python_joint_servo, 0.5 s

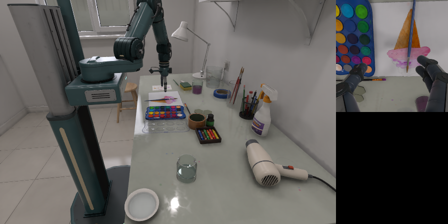R joints -4 -53 39 118 1 25 -36, 358 255 111, -2 -2 -100, -3 100 -2, 78, tips 0 -47 122, 10 46 124, -10 45 123. Torso joints 703. Camera 281 -742 495, 8 87 -49, 99 -11 -2
arm.servo_j([-0.069, -0.920, 0.678, 2.054, 0.020, 0.432, -0.626])
arm.gripper.move(0.078)
arm.move_thumb(0.000, -0.047, 0.122)
arm.move_index(0.010, 0.046, 0.124)
arm.move_middle(-0.010, 0.045, 0.123)
torso.move(0.703)

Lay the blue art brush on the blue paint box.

arm.servo_j([-0.193, -0.859, 0.843, 1.874, -0.007, 0.426, -0.479])
arm.move_thumb(0.000, -0.046, 0.122)
arm.move_index(0.010, 0.046, 0.123)
arm.move_middle(-0.010, 0.046, 0.123)
